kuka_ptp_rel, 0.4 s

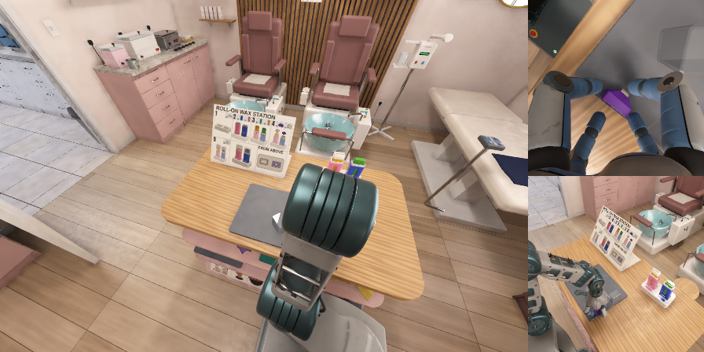R joints -75 82 5 138 0 37 -7, 363 128 896, 0 0 -100, 100 -1 0, 57, tips 0 -38 157, 36 0 157, 0 38 157, -35 0 157. Torso joints 596. Base. Camera 15 188 1567, 64 21 -74, 31 -95 0

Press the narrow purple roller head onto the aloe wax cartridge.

PTP_REL {A1 0.03, A2 -0.08, A3 -2.28, A4 -0.60, A5 0.01, A6 2.88, A7 0.05}
GRIP(57.2)
SET_index({index_x 1.4, index_y 0.0, index_z 0.6})
SET_ring({ring_x -1.1, ring_y 0.0, ring_z 0.3})
